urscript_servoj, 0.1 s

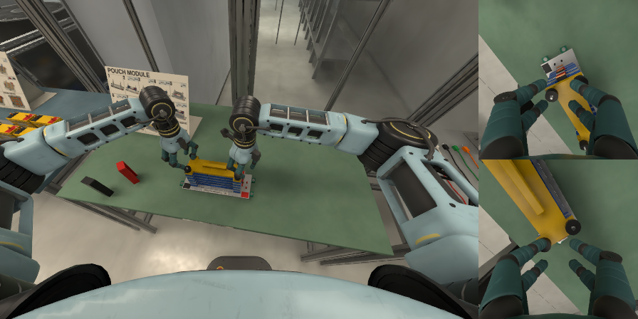R joints 80 21 -85 101 -100 93 -58, 419 -13 164, 0 0 -100, 74 -67 0, 32, tips 19 -25 131, 19 24 131, -19 25 131, -19 -25 131. L joints 76 51 -79 108 -98 92 19, 455 196 165, -1 -1 -100, 80 -60 0, 32, tips 19 24 131, 19 -24 131, -19 -24 131, -19 24 131. Torso joints 783. Base. Head 0 54. Camera 127 1 623, 58 0 -82, 0 -100 0
servoj([1.3915, 0.3655, -1.4903, 1.7631, -1.7376, 1.6166, -1.0170]) # right
rq_move(181) # right
set_thumb([0.019, -0.025, 0.131]) # right
set_index([0.019, 0.024, 0.131]) # right
set_middle([-0.019, 0.025, 0.131]) # right
set_ring([-0.019, -0.025, 0.131]) # right
servoj([1.3220, 0.8944, -1.3805, 1.8828, -1.7087, 1.6111, 0.3239]) # left
rq_move(181) # left
set_thumb([0.019, 0.024, 0.131]) # left
set_index([0.019, -0.024, 0.131]) # left
set_middle([-0.019, -0.024, 0.131]) # left
set_ring([-0.019, 0.024, 0.131]) # left
set_torso([0.783])
set_base([0.000, 0.000, 0.0000])
set_head([0.0016, 0.9499])

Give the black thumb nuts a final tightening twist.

servoj([1.4104, 0.3638, -1.5168, 1.7758, -1.7145, 1.5999, -1.5911]) # right
set_thumb([0.019, -0.024, 0.131]) # right
servoj([1.3316, 0.8477, -1.3827, 1.7941, -1.7158, 1.6116, 0.8577]) # left
set_thumb([0.018, 0.025, 0.131]) # left
set_base([0.000, 0.000, -0.0004])
